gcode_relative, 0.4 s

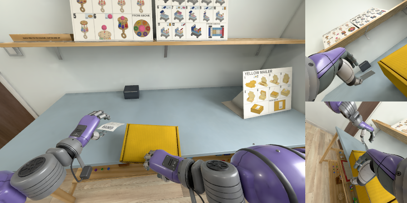R 345 -6 62, 21 22 -95, 50 81 30, 31, tips 14 24 124, 21 70 125, 4 70 126, -12 67 120. L 489 202 143, 70 -11 -71, -70 11 -71, 41, tips 15 -19 124, 21 -75 125, 4 -75 125, -12 -76 122. Base. Head 0 36. Camera 192 -1 478, 81 0 -58, 0 -100 0

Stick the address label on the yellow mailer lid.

T1 G91 G1 X1.9 Y0.7 Z1.0
T1 M100 (ring) -0.1 2.5 0.2
T2 G91 G1 X0.0 Y0.0 Z0.0 A0.0 B0.0 C0.0 S41.3
